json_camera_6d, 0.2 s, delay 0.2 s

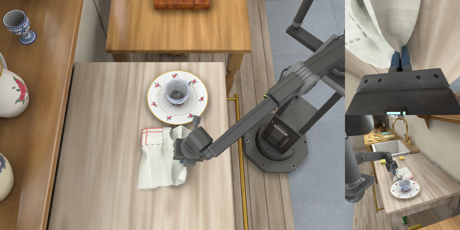R 38 138 1047, -20 39 90, 98 10 17, 3. Camera 1039, -2 -40 -92
{"arm": {"position": [0.038, 0.138, 1.047], "rotation": [0.020, -0.914, 0.405, 0.980, 0.097, 0.171], "gripper": 0.003}}

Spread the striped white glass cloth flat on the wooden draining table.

{"arm": {"position": [0.036, 0.124, 1.012], "rotation": [0.020, -0.914, 0.405, 0.968, 0.119, 0.221], "gripper": 0.000}}
